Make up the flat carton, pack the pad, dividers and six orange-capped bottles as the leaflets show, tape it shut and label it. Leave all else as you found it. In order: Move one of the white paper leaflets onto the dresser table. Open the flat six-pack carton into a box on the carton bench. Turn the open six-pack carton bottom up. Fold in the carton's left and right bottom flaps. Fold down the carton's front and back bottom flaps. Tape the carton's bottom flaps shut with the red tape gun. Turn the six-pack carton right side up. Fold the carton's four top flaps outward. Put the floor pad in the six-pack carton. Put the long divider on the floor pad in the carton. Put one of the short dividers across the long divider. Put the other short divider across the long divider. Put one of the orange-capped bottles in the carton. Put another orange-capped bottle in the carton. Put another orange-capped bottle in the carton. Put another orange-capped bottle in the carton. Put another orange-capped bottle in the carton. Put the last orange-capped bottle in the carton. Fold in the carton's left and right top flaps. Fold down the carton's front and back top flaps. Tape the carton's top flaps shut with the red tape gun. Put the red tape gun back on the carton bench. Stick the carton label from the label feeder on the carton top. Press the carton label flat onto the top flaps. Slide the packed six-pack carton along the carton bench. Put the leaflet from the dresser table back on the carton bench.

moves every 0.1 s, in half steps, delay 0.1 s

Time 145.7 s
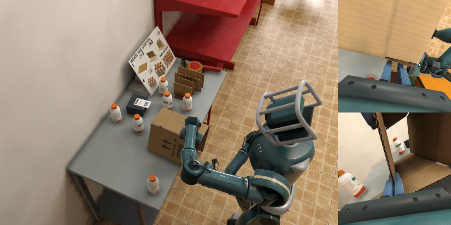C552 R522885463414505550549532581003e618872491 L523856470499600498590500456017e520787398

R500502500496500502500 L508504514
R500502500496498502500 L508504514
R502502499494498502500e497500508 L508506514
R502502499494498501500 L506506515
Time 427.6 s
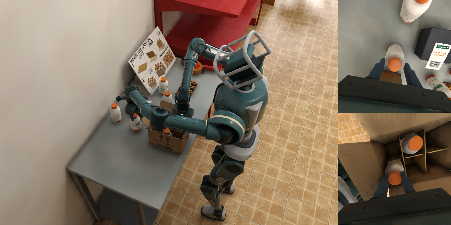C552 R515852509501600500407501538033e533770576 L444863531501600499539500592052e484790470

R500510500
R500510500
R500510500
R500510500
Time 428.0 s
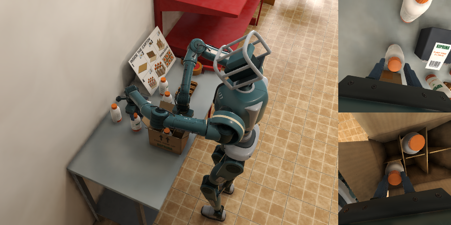C552 R515855509501600500408501538033e532771576 L444863531501600499539500592052e484790470

R502510499
R500510500e500498496
R500510500
R500508500
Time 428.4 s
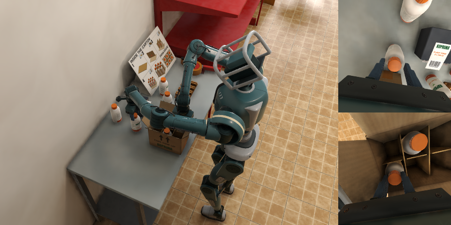C552 R515857509501600500408501538033e532772575 L444864531501600499539500592052e484790470

R500510500
R500510500
R500510500
R500508500
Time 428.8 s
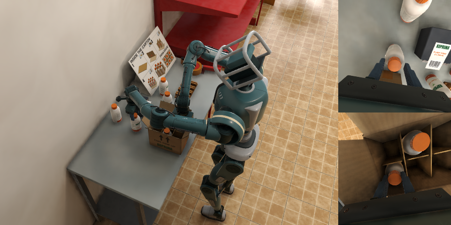C552 R515860509501600500407501538033e531773575 L444863531501600499539500592052e484790470

R500498500
hold
hold
hold
hold
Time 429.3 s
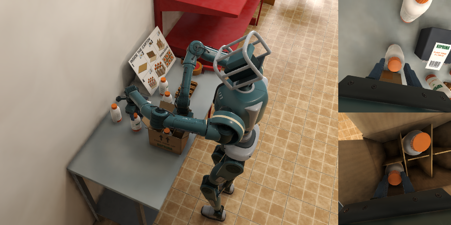C552 R515860509501600500407501538033e531773575 L444863531501600499539500592052e484790470

hold
R500498500500500500515 L500500500500500500495
R500500500 L498500501
R500500500500500500504 L496500502500500500484
R501502502
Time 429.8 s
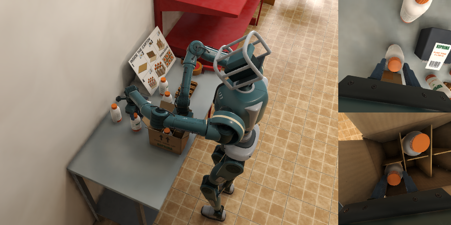C552 R514860509501600500408501538044e531773575 L444864531501600499539500592038e484791471

hold
R498502501
hold
hold
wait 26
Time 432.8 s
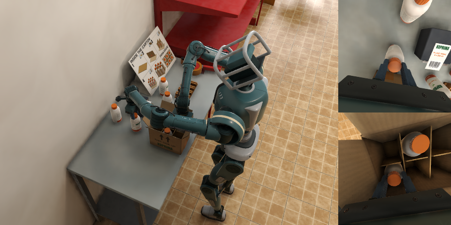C552 R514860509501600500407501538038e531773575 L444864531501600499539500592034e484791471

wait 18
R500498500 L500500500500500500490
R500496500 L500500500500500500490
R500492500 L500500500500500500490
R500480500
R498464501500500500505
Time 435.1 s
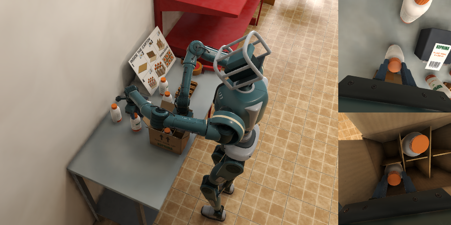C552 R514859509501600500407501538038e532772575 L444864531501600499539500592033e484791471

R498444501
R496430502
R496416506e521458515
R495414515500502500503
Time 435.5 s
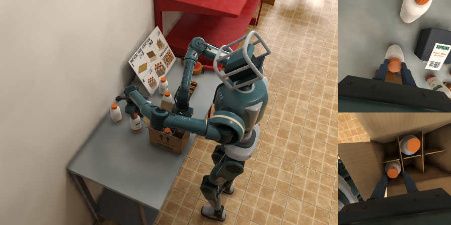C552 R514846510501600500408501538043e535766578 L444864531501600499539500592033e484791471

R489428535500508500500
R480452561500514500500
R474476578500518500500
R474492587500520500504e528494560
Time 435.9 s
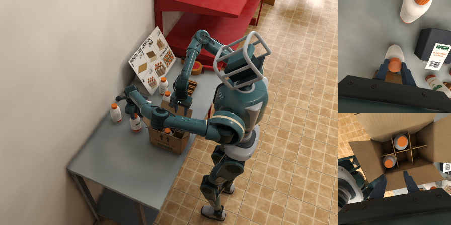C552 R511833519501600499410501544046e540761588 L444864531501600500539500592033e484791471

R475500589502522499500
R477500590502522499500
R475500591500522500500
R474500592500522500503
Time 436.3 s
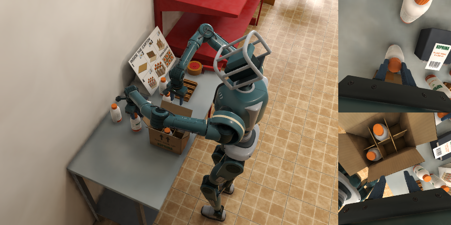C552 R505832538501600499419501558050e546762600 L444864531501600500539500592033e484790471

R471504590500526500500e529506542
R471508586502528499500
R470514584502532499500
R471520580500534500500
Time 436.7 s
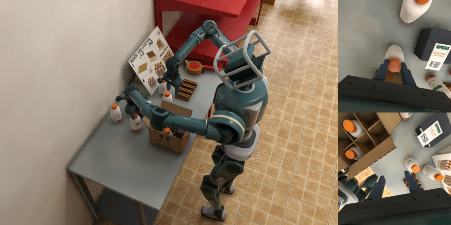C552 R499833556501600499431501573053e552764609 L444864531501600500539500592033e484790471

R470530578500534500500
R474540572501530502505
R482556551501522502500e500524511
R490564528500512500500
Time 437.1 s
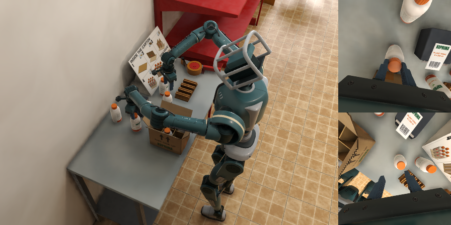C552 R493841572501600499450501587058e553770614 L444864531501600499539500592033e484791471

R496558510500504500497
R497546503
R500524500
R499508498
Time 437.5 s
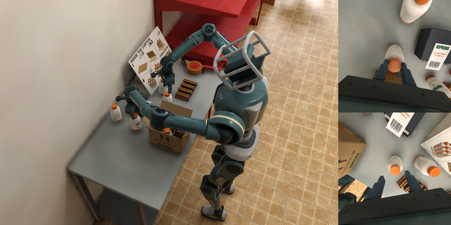C552 R492852574501600499453502588055e552774614 L444864531501600499539500592033e484791471

hold
hold
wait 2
R500504500500500500503 L501484497500502500500
R498512501500500500497 L500464496
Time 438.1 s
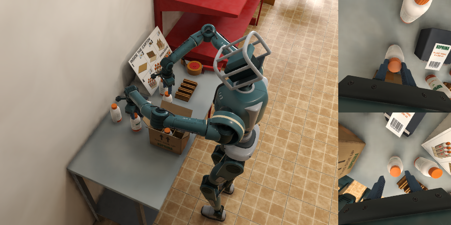C552 R492852574501600499453501588055e552775614 L444864531501600499539500592033e484791471

R498522501 L500440496500504500500
R499528503502500499495 L502426495500506500500
R501532502 L504416494500506500500
R502532499e493510499 L505410496500506500500
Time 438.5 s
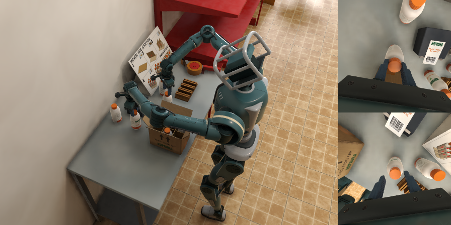C552 R492857574501600499453501588050e550778613 L444851530501600499542500591033e485783468

R502526499 L504406498500506500500
R501518502 L502410499500506500500
R501510502 L504414498500506500500
R500502500498500501503 L506410498501508502500
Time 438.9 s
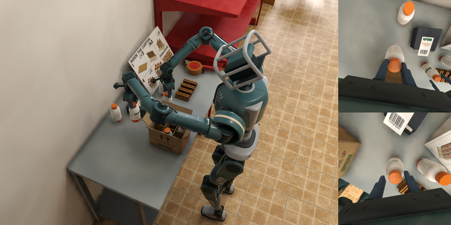C552 R492862574501600499453501588050e549779613 L445832529501600499546500589033e487774467

L511410495500510500500
R500500500500500500496 L516410491500512500500
R500500500 L525414483500518500500
L537422474500524500500
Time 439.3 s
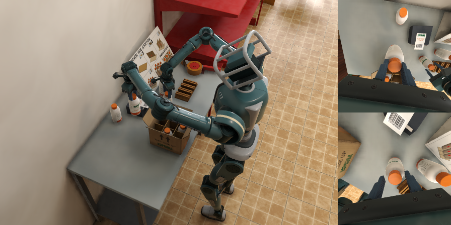C552 R492862574501600499453501588052e549779614 L447816528501600499551500586033e488768467

L545442463500528500500
L550460459500532500500
L555478460500534500500
L559486460500534500500e510486437
